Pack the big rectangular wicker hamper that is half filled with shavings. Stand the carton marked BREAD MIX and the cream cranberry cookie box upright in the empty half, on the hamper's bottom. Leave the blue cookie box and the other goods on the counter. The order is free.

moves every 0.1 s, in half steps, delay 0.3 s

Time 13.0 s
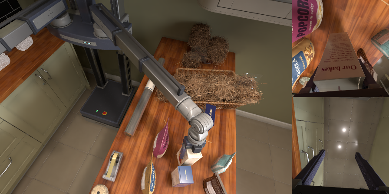C555 R296684341500600500595500468080e304620365 L556683296502597477600500510057e541620331

R497440501e500456500 L499438502e499456502
R497438503e499456502 L497438503e499456504
R499438504e499454502 L497436503e497454503
R499440504e500456500 L499438502e499456502
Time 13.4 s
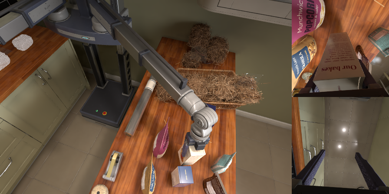C555 R296674341500600500595500468080e304610365 L556673296502597477600500510057e541610331

R499440502e500454500 L499438502e500454500
R497440501e500456500 L499438504e499456502
R497442501e500456500 L497442503e497456501
R497448503e500454500 L497448501e499454497
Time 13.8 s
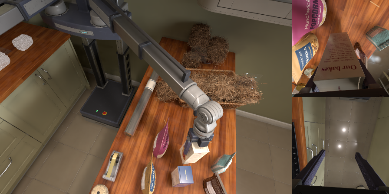C555 R296665341500600500595500468080e304603365 L556664296502597477600500510057e541603331

R499460504e500462500 L497458501e499462496
R499476502 L499474504
R499492502
hold
